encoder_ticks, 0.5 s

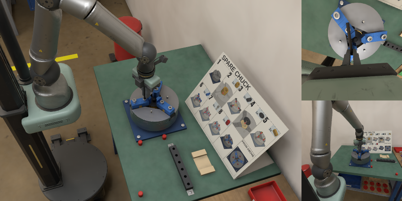R joints 29 12 4 120 -1 48 -51, 409 -177 160, 1 0 -100, 44 -90 0, 8. Torso joints 540. Base. Camera 155 -967 1140, 21 59 -78, 95 -31 1
2381,2182,2093,3414,2036,2593,1472,8,540,0,0,2048

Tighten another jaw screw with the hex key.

2364,2187,2073,3407,2042,2601,1604,0,540,0,0,2048
